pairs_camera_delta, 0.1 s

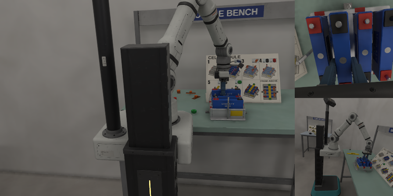R 406 -33 1385, 6 95 30, -19 31 -93, 27. Base. Camera 532, -6 -95 -31

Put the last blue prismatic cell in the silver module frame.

position x=+0 y=+3 z=+1 rotation rx=+0.0 ry=+0.1 rz=-0.2 grip=-26 | base forward=+0 left=+0 turn_left=+0.0
